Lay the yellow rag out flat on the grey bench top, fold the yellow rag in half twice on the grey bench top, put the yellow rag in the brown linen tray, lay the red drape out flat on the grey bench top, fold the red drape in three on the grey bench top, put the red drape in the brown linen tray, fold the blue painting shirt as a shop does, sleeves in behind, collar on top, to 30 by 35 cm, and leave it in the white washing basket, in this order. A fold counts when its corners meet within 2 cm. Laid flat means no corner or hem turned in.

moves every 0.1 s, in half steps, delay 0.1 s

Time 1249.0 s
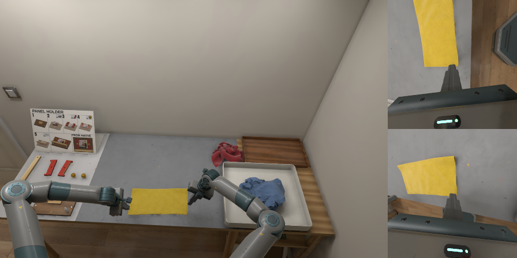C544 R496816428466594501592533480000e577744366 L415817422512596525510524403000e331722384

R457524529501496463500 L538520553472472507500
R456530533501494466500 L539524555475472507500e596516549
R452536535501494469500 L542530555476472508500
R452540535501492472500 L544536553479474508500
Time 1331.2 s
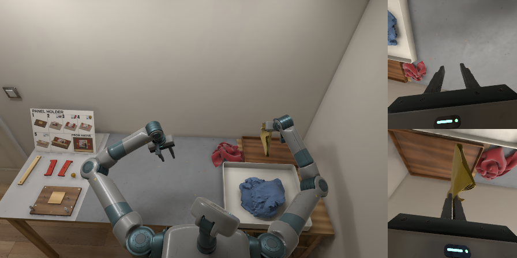C544 R623768526502579561400500504005e647755415 L469772472518597516404521480050e386741427

R604518549500500500500
R603518547
R603522542
R602528536
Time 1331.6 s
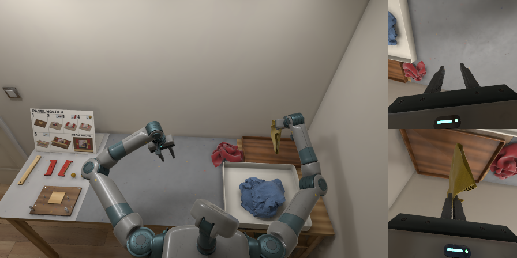C544 R640772534502580560400499504005e645753416 L469772472518597516404521480050e387742427

R606534529501502499500
R606544523
R603554521
R594566515
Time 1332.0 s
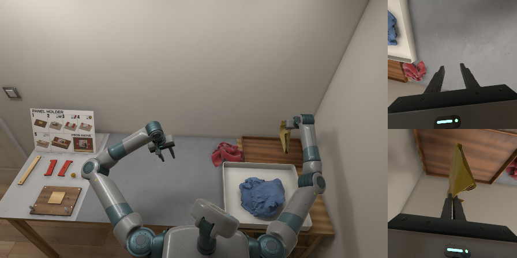C544 R658779539502580560400499504005e643752418 L469772472518597516404521480050e387742427

R583572510
R564564504
R543550501
R521528498
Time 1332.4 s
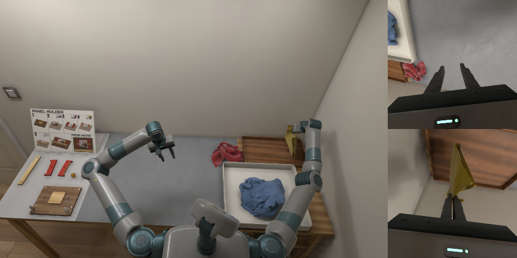C544 R670790541502580560400499504005e640752421 L469772472518597516404521480050e387742427

hold
hold
hold
hold
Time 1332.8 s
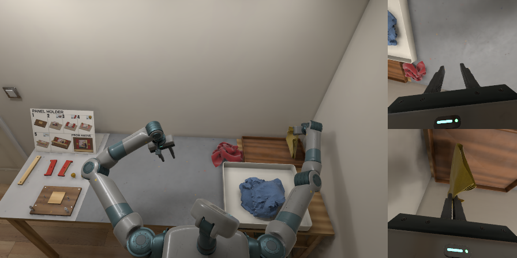C544 R671791541503580560400500504005e640753421 L469772472518597516404521480050e387742427

hold
hold
R496494496
hold
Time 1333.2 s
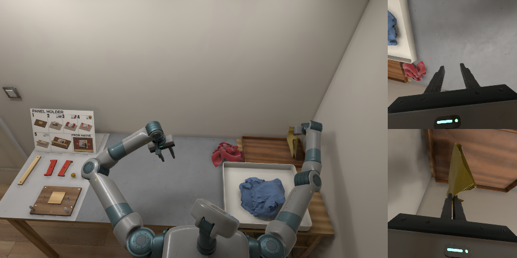C544 R671792541503580560400500504005e640753421 L469772472518597516404521480050e387742427

hold
hold
hold
hold
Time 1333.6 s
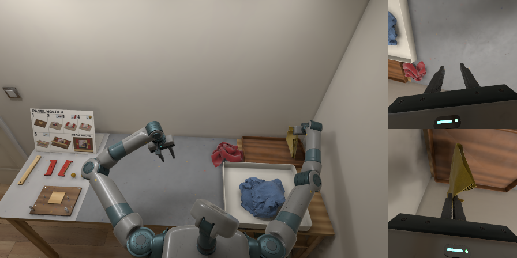C544 R671791541503580560400500504005e640753421 L469772472518597516404521480050e387742427

hold
R494504497500500494500
R490510499499500489500
R482522499498500479500
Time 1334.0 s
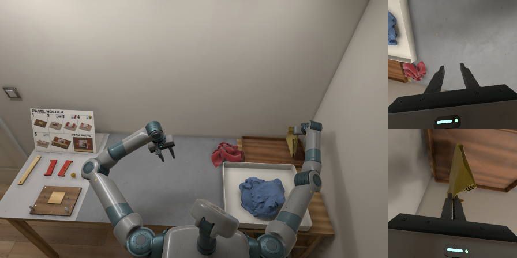C544 R670792541504580560400502504005e641754420 L469772472518597516404521480050e387742427

R475530501499500472500
R466534502498500466500
R460534502500500465500
R458532502500500465500
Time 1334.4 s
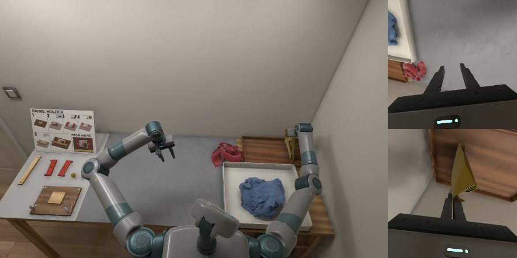C544 R667797541516579559402517504005e642758419 L469772472518597516404521480050e387742427

R459530503500500465500
R456530504497500465500
R455526502498500463500
R453524501497500462500
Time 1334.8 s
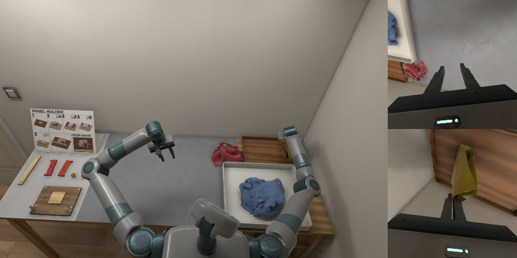C544 R659803542534574558408539504005e641764418 L469772472518597516404521480050e387742427

R453524501498500463500
R453524501497500465500
R452524502498502463500
R452522502497502462500e455506529
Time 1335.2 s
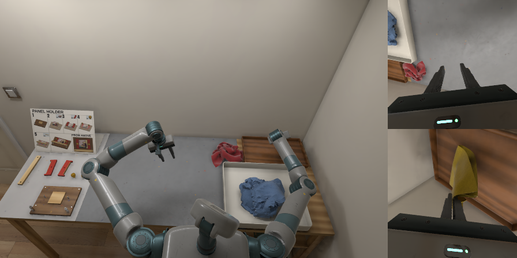C544 R652807543548567557418557503005e637768421 L469772472518597516404521480050e387742427

R451520504497502462500e452496532
R453520504497500462500e449490535
R451522507497500465500e442494537
R452524505497502465500e435496538
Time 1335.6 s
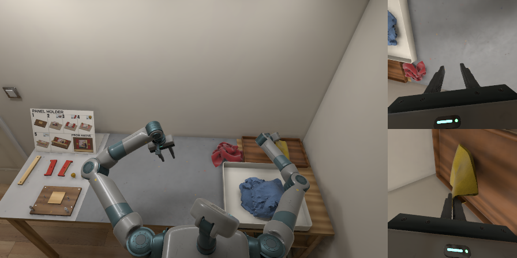C544 R645811544560557556430571503005e632767424 L468772472518597516404521480050e387742427

R452522505497502465500e431498540
R459516503499502469500
R469510501499500477500e450498525
hold
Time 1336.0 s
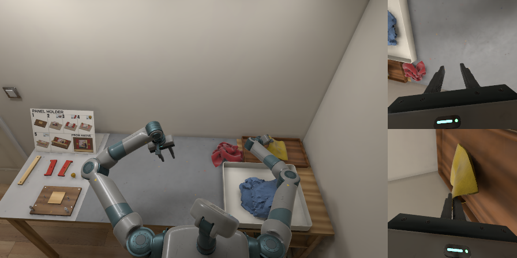C544 R637815545571545554445584502005e621767431 L468772472518597516404521480050e387742427

hold
hold
hold
hold
hold
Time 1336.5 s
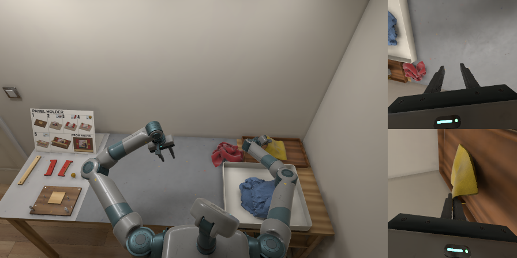C544 R636815545571544555447585502005e620766431 L468772472518597516404521480050e387742427

hold
R501498499
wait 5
R496498499501500499500
R490498499501500496500e482496511
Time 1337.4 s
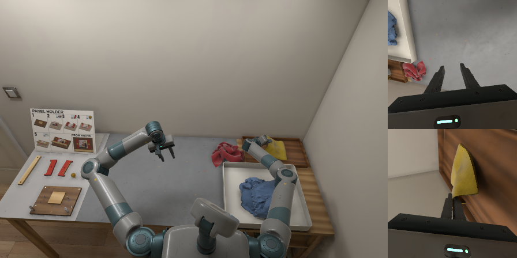C544 R636815545571544555447585502005e620766431 L468772472518597516404521480050e387742427

R480498501501500493500
R472496501502498491500e470492516
R467498500502498491500
R466498499501498490500e465494514
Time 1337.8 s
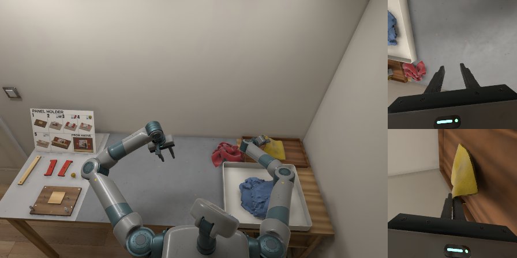C544 R632815546573540556451587502005e617765433 L468772472518597516404521480050e387742427

R465500500501498490500
R468498503501498490500e460494518
R473496503502498491500
R480496501e472492513
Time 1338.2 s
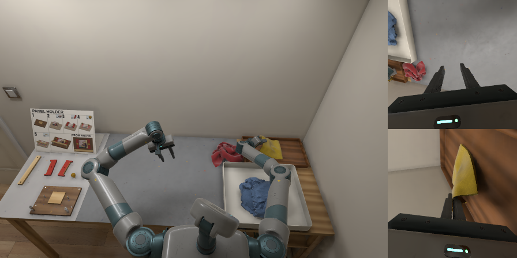C544 R627816547574536557455589502005e612764435 L468772472518597516404521480050e387742427

hold
hold
hold
R500498497
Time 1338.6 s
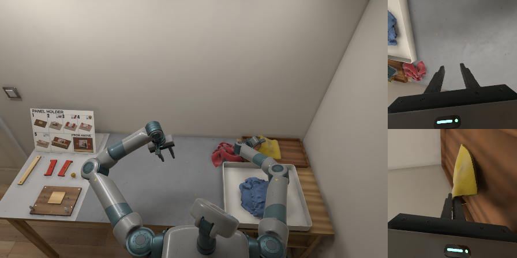C544 R626816547574535557456590502005e611763436 L468772472518597516404521480050e387742427

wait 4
R501502496499500501500
R501506496499500504500e492496503
R503512494499500510500
R503516494499502516500e499490501
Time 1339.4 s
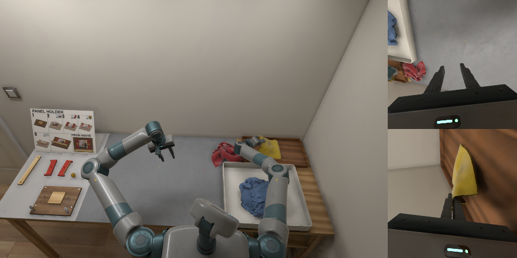C544 R626816547574536557455589502005e611762436 L468772472518597516404521480050e387742427

R507522490499504518500
R508522485497504519500
R509520481497504516500
R510516477498504514500
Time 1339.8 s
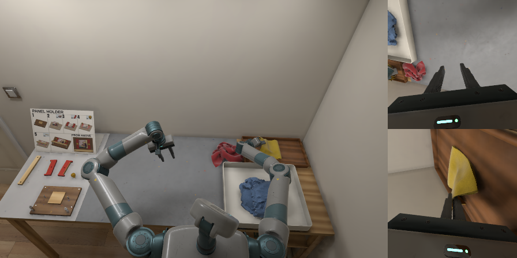C544 R626820545571543555447585502005e613761436 L468772472518597516404521480050e387742427

R510516474496506513500
R511516470496506513500
R511514470496506513500
R511512470498506511500
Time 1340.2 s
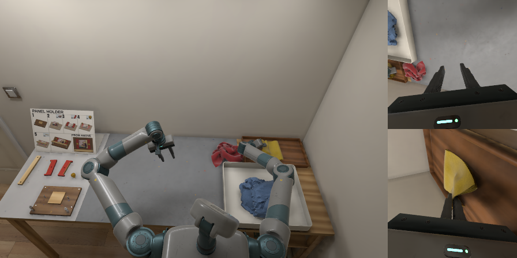C544 R628823542569550553441580502005e617761434 L468772472518597516404521480050e387742427

R509508476498504509500
R508506480497504506500
R504502487499502504500
hold
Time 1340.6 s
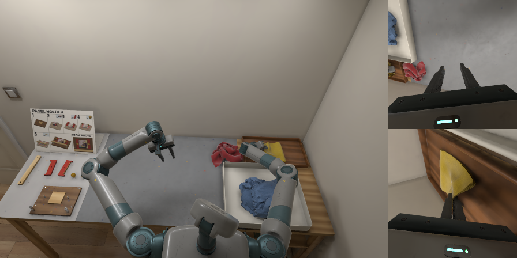C544 R629825538568554550437578503005e621760432 L468772472518597516404521480050e387742427

hold
hold
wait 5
R501500496500500503500
R500504494500498506500
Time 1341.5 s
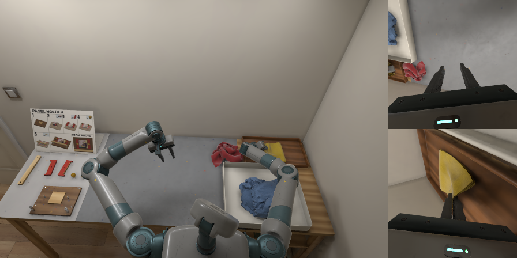C544 R629825538568554550436577503005e621760432 L468772472518597516404521480050e387742427

R500510492502498510500
R501514490503498511500
R500514492503498511500
R498510493
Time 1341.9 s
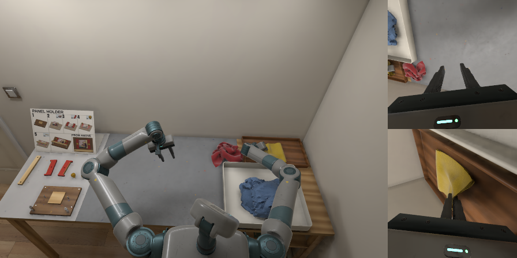C544 R629827537564557552432573503005e624761430 L468772472518597516404521480050e387742427

R498506496
R498502496500500503500
hold
hold
hold
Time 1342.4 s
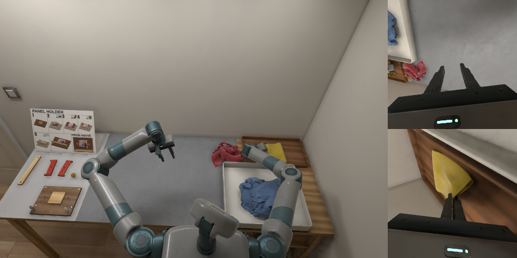C544 R629828536563558552431572503005e625761430 L468772472518597516404521480050e387742427

R500494497500500500515
R501492499
R501492499
hold
R500496497
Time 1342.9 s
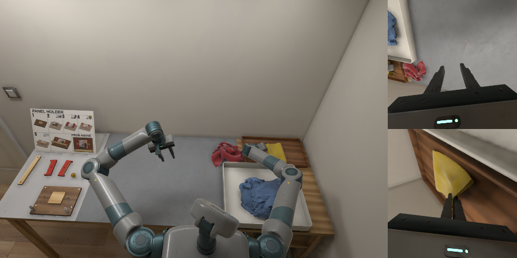C544 R629827536563558552431572503005e625761430 L468772472518597516404521480050e387742427

hold
hold
hold
hold
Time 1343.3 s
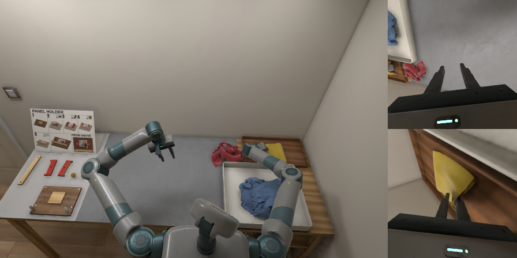C544 R629827536563558552431572503020e626761430 L468772472518597516404521480050e387742427

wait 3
R493496496
R485496492500498503500
R474494487
R468490482500500506500
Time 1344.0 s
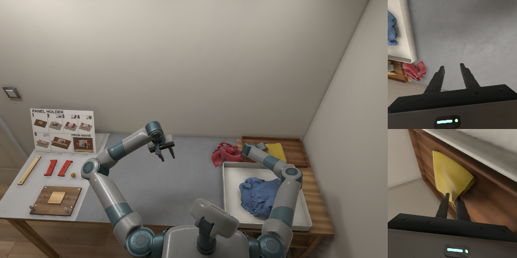C544 R628827536562559552430572503020e626760429 L468772472518597516404521480050e387742427

R461488481500500506500
R458484481500500508500
R458482481499500510500
R461478481501500511500
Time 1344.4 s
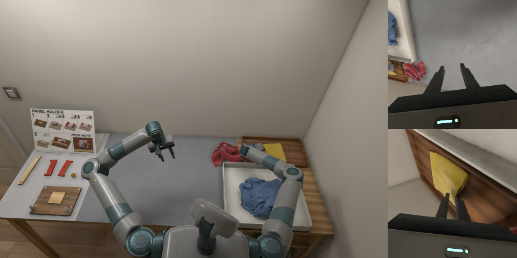C544 R622825533560561552428569502020e627759429 L468772472518597516404521480050e387742427

R465476479499500513500
R466474478501500514500
R466470478501500514500
R469468477501500517500
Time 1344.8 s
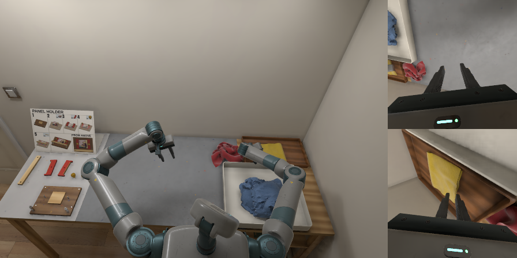C544 R616822531556564553423564502020e628757429 L468772472518597516404521480050e387742427

R469466477501500517500e514478494
R472464480499500518500
R475462480499500518500
R476462481500500521500
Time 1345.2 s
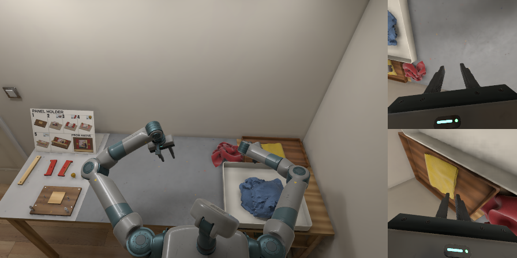C544 R611816527549569553417556503020e632753426 L468772472518597516404521480050e387742427

R478460483500500521500
R479460484501500520500
R482466487501500517500
R488474489501500514500
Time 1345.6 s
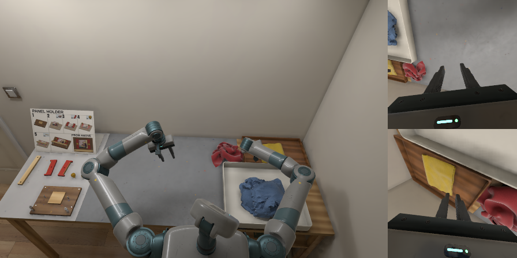C544 R607810524540574553411546503020e636750424 L468772472518597516404521480050e387742427

hold
hold
hold
hold
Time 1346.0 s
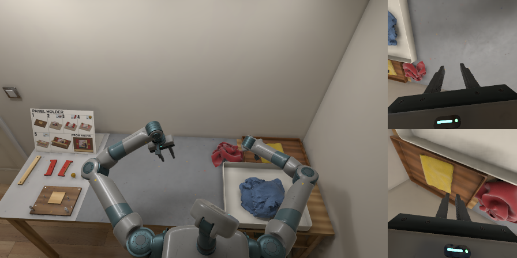C544 R606808524537576553409542503020e637749423 L468772472518597516404521480050e387742427

R496492496497500500522 L506500500499494499492
R488488492494498503500 L511502502499486499500
R478480488492496506500 L520506510497476494500
R471474484486494509500 L528508517497468494500
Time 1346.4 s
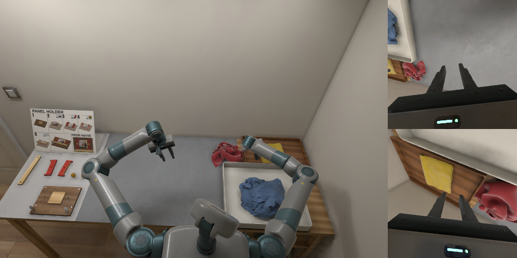C544 R605808523536577552409541502042e637749423 L469772472518597516405522477042e387742427

R465470482485492511500 L534512520495462493500
R464470481484490512500 L536512519495458490500
R464472478484488512500 L539514519495458490500
R465472479484488512500 L542514522495458490500
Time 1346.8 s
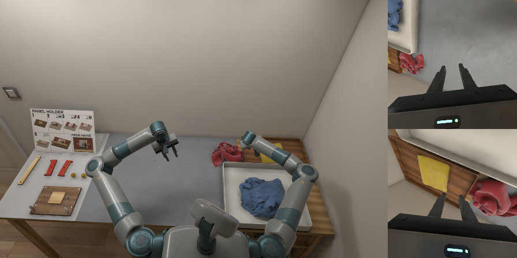C544 R600804521530583548407536496042e636746424 L474774475519597517412524459042e391743430

R466472478485488511500 L543518521495458490500
R468476479485488511500 L545520519494458489500
R468480482485486511500 L542522519494458489500
R467484483485486511500 L543520521494458489500
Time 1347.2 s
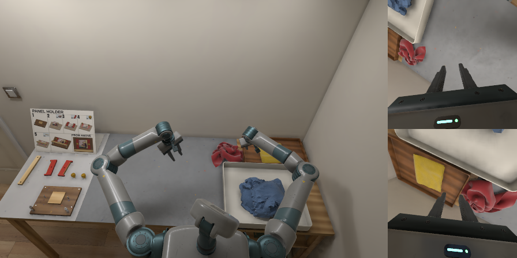C544 R594799517520589541405529485042e635743424 L482778479520596518428527436042e397745434

R468488485485484511500 L542520522494458489500
R470490486486484512500 L544520523494458489500
R471494487486484512500 L545520522494458489500
R470496489486484512500 L546522523494460489500
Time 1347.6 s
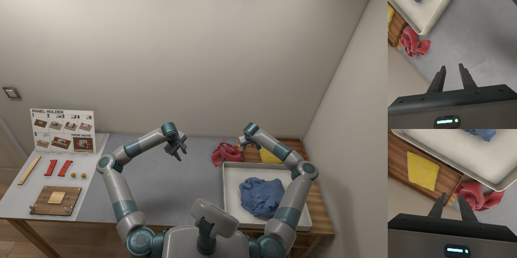C544 R589797515511593535406521475042e634742425 L489782483521596519447528420042e403747438

R468498487486482512500 L548522525494460489500
R471498487488482510500 L550524529495460487500
R472500486488480510500 L552524526494458486500
R474500487489480512500 L554526524494458486500
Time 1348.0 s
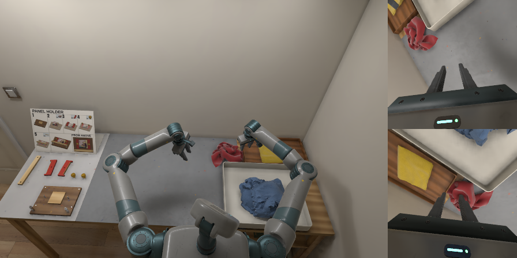C544 R584797514502596529408513464042e633743426 L497785487523595520469527409042e409750441

R474500487489478512500 L552528523492460488500
R475502488491478513500 L552530523492460488500
R477502487492478512500 L551532524491460486500
R478504485492476512500 L552534526492460485500
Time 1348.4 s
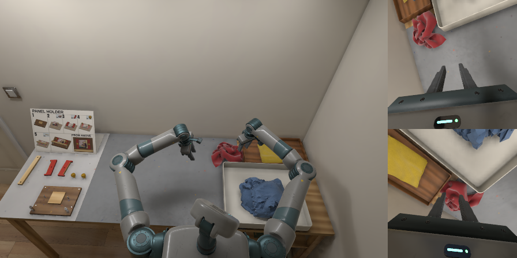C544 R580798512493597522412504453042e632744426 L505790492524595521492524403042e416753444

R477504487492476512500 L554534527492460485500
R480508490494476513500 L554532527492462485500
R483508492495480512500 L545528522494468489500
R487506494498486509500 L533520514495476490500
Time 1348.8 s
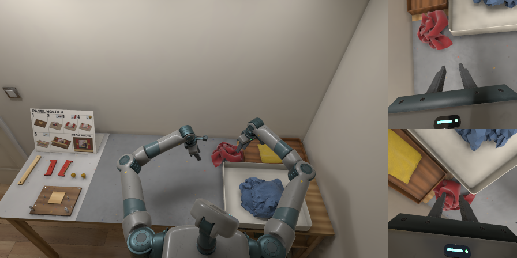C544 R577799511483597517419496441042e632746427 L514796496527594522516518403042e423758446

R491500495499492504500 L519510506
hold
hold
hold
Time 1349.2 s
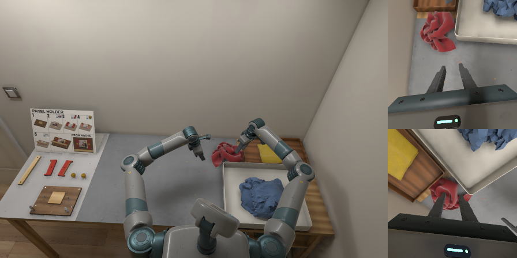C544 R576800510480597515422493437042e632747427 L517798498528593523524516404042e425759446

hold
hold
L499498499
R497498497
L497498500
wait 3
R500492497500498500500 L510508504497498503503
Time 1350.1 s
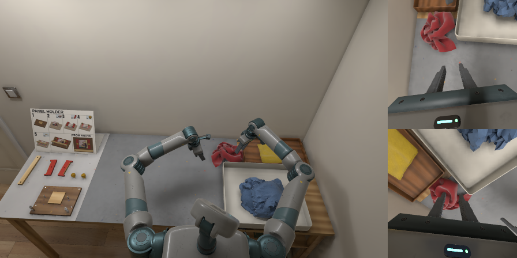C544 R576800510480597515422494437042e632747427 L517798498528593523524516404042e425759446

R504486496501496501500 L523520510493496507500
R514476491504492504500 L543536521488494513495
R522470485505488507500 L558546528484490518500
R529462477506484508500 L567554534483488519500
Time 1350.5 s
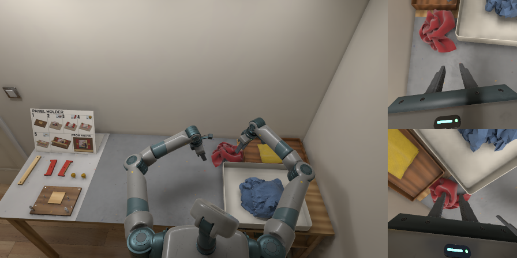C544 R577798509478596515424493435042e634746425 L521802500524595519525513404040e436759448

R530456473507480507500 L570556536483488519500
R534450466510476507500 L568562535484488521500
R536448460512472505500e548486462 L564564534484488521500
R542442454516468503500 L555564529485488519500
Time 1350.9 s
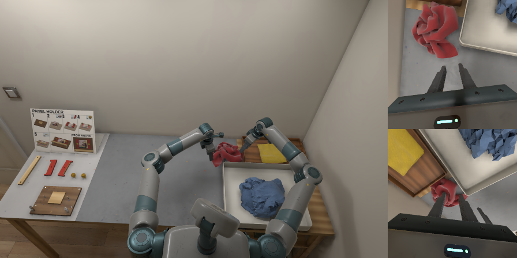C544 R582791505473595517432494427042e642745420 L533812507512599509531505405040e460757450

R543440447517466502500 L545562522488490516500
R540442441517464499500 L531558517491492513500
R535444440517464499500 L519552515493494510500
R530448443517464496500 L509554511496496507500
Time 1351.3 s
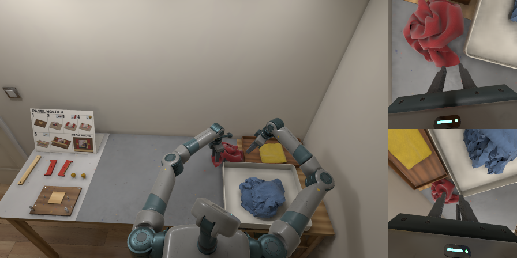C544 R589782497468593521448501415042e651743411 L541822511503600501535500406040e483756446

R526452448515464495500 L502556504499496504500
R518462459511470494500 L497552500
R511472473507478495500 L496538499
L497522497
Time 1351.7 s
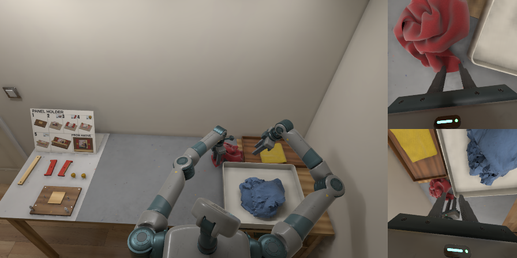C544 R593775489467592522464510407042e656741405 L542831512500600500537500407040e491759443

R502492491501494499500
R500496494
hold
hold
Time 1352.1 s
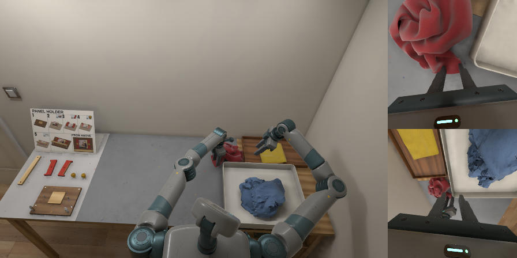C544 R594774488467592522468511406042e657741404 L542833512500600500537500407040e492760443

hold
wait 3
L497500494
L497502494
L497504494
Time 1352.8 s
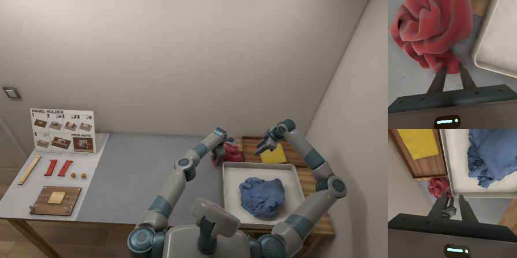C544 R594774488467592522468511406042e657741404 L542833512500600500537500407040e492760443

hold
hold
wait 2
L495504493500500500500
L495504493501500501500
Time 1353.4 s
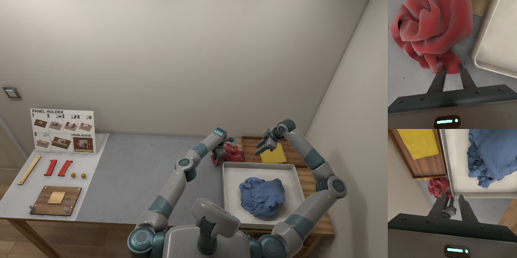C544 R594774488467592522468511406042e657741404 L542833512500600501537501407040e492760443

hold
L495504493501500501500
hold
hold
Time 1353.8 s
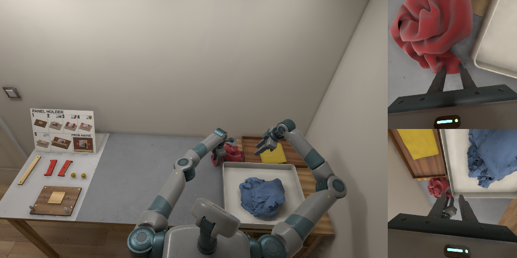C544 R594774488467592522468511406042e657741404 L542833512499600502537502407040e491760443

hold
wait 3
L497506494499500499500
L497504494496500499500
hold
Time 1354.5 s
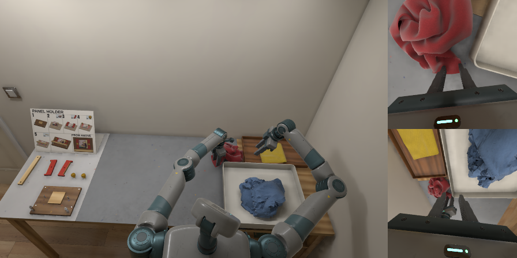C544 R594774488467592522468511406042e657741404 L542834512500600501537501407040e491760443

hold
hold
L495506493
hold
